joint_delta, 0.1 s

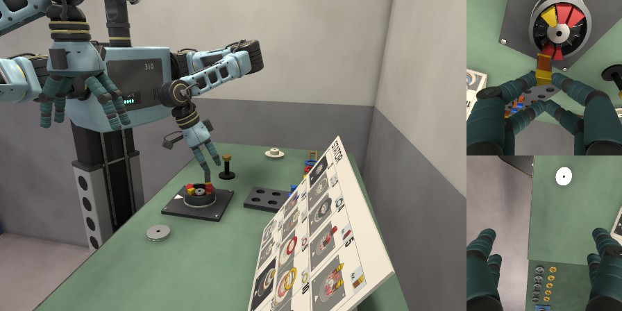R joints 110 77 -76 123 113 -115 23, 341 -305 320, 0 0 -100, 88 47 0, 112, tips 19 -66 131, 19 66 131, -19 66 131, -19 -66 131. L joints 100 7 -104 111 84 -96 62, 374 17 131, 27 31 -91, -76 65 0, 13, tips 19 14 130, 19 -15 131, -19 -5 127, -19 7 127. Torso joints 729. Base. Camera 867 -594 451, -53 77 -35, 82 57 0

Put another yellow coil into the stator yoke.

R500499500499500500500500t500500500i500500500m500500500r500500500 L509488492557432561338487t500485494i500523489m500511494r500489494 B500500500
